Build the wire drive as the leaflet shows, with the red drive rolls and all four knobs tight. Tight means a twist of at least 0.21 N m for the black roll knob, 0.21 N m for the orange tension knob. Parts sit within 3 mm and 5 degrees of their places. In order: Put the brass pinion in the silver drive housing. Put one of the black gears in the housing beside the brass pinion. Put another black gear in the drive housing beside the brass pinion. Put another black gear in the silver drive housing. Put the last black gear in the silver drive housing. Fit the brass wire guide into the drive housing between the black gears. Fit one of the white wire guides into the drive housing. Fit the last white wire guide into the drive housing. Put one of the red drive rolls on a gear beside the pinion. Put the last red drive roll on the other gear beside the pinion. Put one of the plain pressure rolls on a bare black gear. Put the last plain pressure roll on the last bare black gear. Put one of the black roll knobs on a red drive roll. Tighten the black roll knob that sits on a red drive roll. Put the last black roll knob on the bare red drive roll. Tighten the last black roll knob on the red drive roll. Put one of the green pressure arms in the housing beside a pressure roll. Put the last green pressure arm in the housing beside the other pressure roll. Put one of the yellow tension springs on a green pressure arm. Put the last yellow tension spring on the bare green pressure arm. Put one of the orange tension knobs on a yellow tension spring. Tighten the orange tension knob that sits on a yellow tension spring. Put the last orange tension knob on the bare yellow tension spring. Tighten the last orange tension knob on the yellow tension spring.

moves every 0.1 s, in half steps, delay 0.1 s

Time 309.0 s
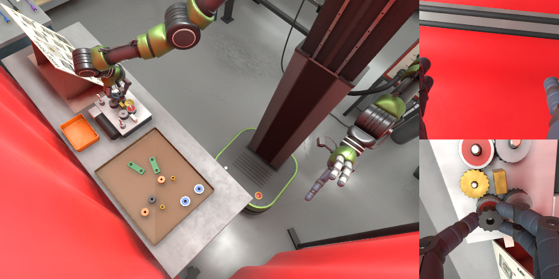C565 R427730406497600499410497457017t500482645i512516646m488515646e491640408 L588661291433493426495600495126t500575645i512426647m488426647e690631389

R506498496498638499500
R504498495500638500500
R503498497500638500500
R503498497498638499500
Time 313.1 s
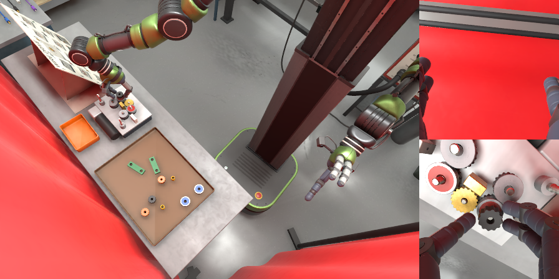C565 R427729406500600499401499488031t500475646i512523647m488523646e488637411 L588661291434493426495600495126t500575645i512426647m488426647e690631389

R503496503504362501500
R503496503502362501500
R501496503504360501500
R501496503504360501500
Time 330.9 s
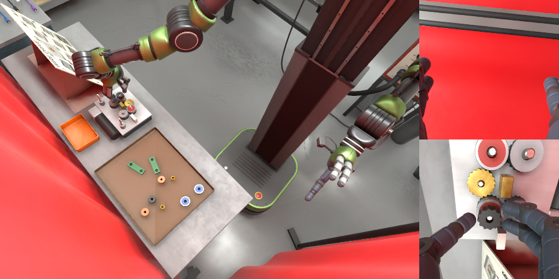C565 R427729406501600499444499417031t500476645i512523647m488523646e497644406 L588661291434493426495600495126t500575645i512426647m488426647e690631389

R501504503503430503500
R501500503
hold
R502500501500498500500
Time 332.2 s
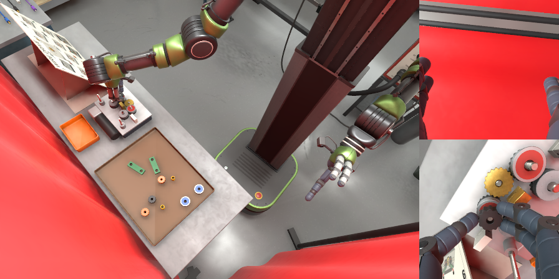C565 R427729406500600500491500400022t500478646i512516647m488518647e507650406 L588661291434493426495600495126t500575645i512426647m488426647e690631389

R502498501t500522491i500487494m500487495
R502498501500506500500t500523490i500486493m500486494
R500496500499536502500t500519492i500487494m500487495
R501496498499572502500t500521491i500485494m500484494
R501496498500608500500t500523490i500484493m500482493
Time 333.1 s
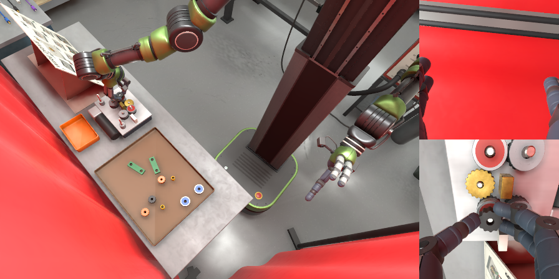C565 R427730406499600500419499441016t500482644i512513646m488517646e490639407 L588661291434493426495600495126t500575645i512426647m488426647e690631389

R502494501501644498500
R502496501498644499500
R503496503498644499500m500479491
R504496501498636499500
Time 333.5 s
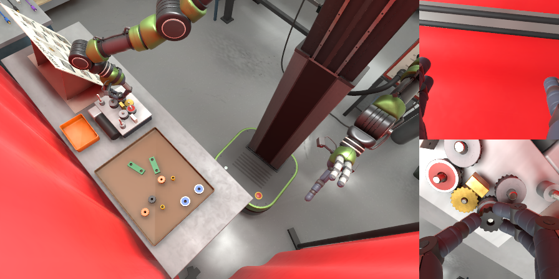C565 R427730405499600501402499522015t500483644i512512646m488518646e490638414 L588661291434493426495600495126t500575645i512426647m488426647e690631390

R506494502498626499500
R506494502498610499500
R508494501498596499500
R508494501498584499500
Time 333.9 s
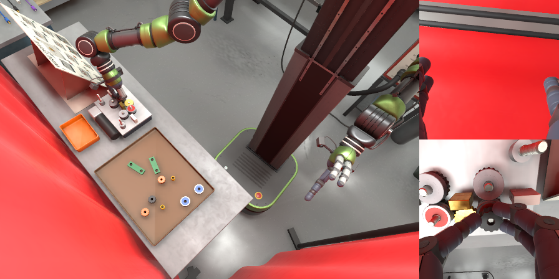C565 R426730405500600501442499581015t500483644i512513646m488518646e499646417 L587661291434493426495600495126t500575645i512426647m488426647e690630390

R508496501498580499500
R510496502498576499500t500523489m500477490
R511494500498570499500
R511494500498550499500
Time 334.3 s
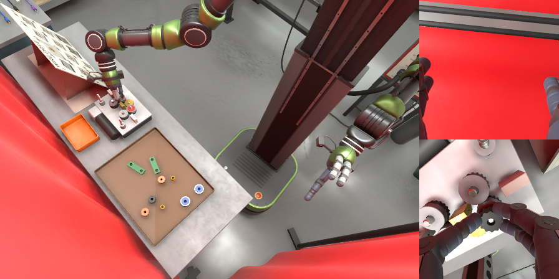C565 R426730405500600501484499599015t500483644i512513646m488518646e508652418 L587661291434493426495600495126t500575645i512426647m488426647e690630390

hold
hold
hold
hold
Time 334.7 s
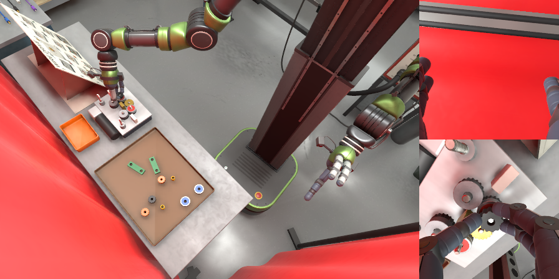C565 R425730406500600500500500600015t500483644i512512646m488518646e510653418 L587661292434493426495600495126t500575645i512426647m488426647e690630390

R511496498500522500500
R511496498500542500500
R511496498500560500500
R511496498498566499500
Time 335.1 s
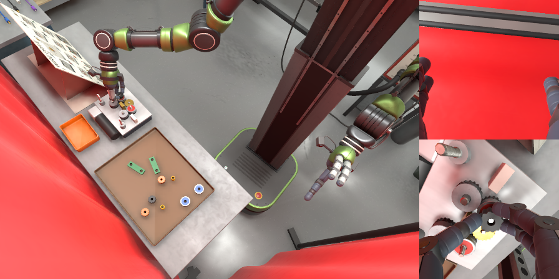C565 R425730406499600501519500598015t500484644i512512646m488519646e514655418 L587661292434493426495600495126t500575645i512426647m488426647e689630390

R512496496498566499500
R512496496498562499500
R513496494498544499500
Rt500522490i500486493m500475489
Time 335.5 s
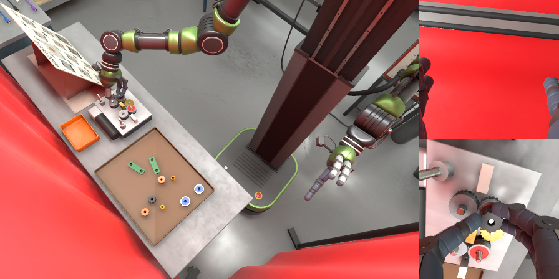C565 R425730406499600500551500586015t500484644i512511646m488519646e520657417 L587661292434493426495600495126t500575645i512426647m488426647e689631390

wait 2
Rt500517493i500489495m500480492
Rt500506498i500496499m500493498
Rt500499500i500501500m500501500
Rt500498500i500502500m500502500
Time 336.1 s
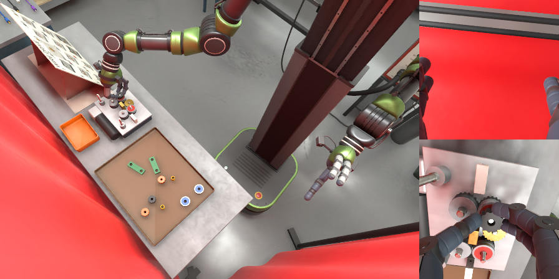C565 R425730406499600500553501584017t500483644i512513646m488520647e521658417 L587661292434493426495600495126t500575645i512426647m488426647e689631390

Rt500497500i500502499m500503500
Rt500497500i500501499m500503500
Rt500497500m500502500
Rt500499500m500500499
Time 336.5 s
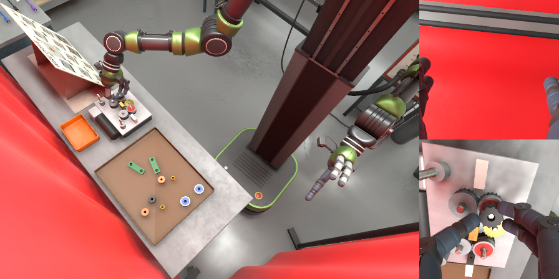C565 R426729405499600500554501584024t500479644i512518647m488523647e521658417 L588661291434493426495600495126t500575645i512426647m488426647e690631390

Ri500497499m500499500
Ri500497498
hold
Ri500497498
Ri500496499
Ri500496499
R505494498t500498500i500502499m500502500
R505476498t500497501i500505500
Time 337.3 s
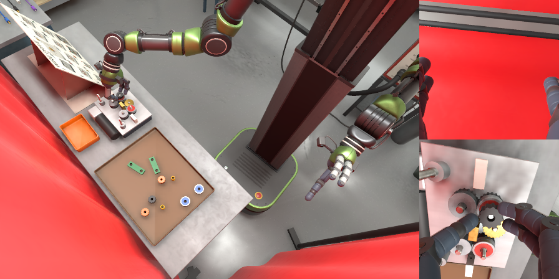C565 R426729406500600500554501584025t500479644i512518646m488523647e521658417 L588661292434493426495600495126t500575645i512426647m488426647e690631389

R506456494t500496501i500506500
R512436472502496501500i500505501
R524434445501490498500
R537452411501484498500t500499500
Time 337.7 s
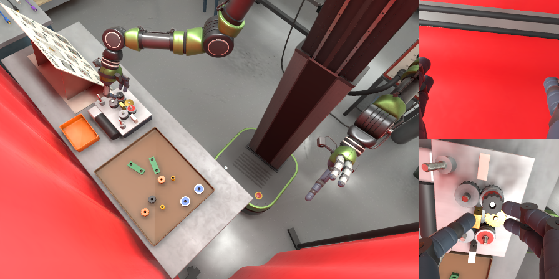C565 R428720402499600500552500585032t500475645i512524646m488525647e524659416 L588661291434493426495600495126t500575645i512426647m488426647e690631389

R547480389501480498500t500499500
R552500374500478500500
R552506370500478500500
R554508371498478499500
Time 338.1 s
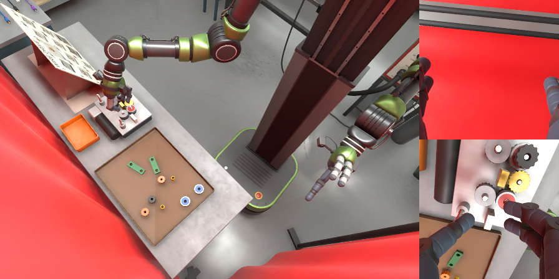C565 R436719381500600501542499591034t500474645i512525646m488525647e528660412 L588661291434493426495600495126t500575645i512426647m488426647e690631389

R554508370498478499500
R554508370497478501500
R554508370498478499500
R553508372498478499500
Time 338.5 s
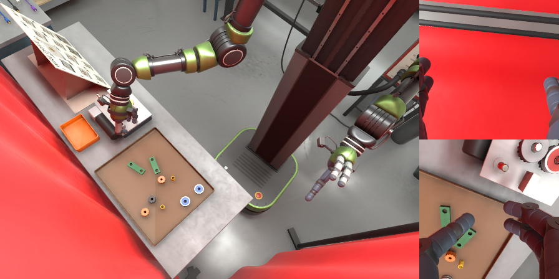C565 R444720362500600501531500595034t500474645i512525646m488525647e530660408 L588661291434493426495600495126t500575645i512426647m488426647e690631389

R551508372498478499500
R551508372500478500500
R552508370499478502500
R554508370498478499500
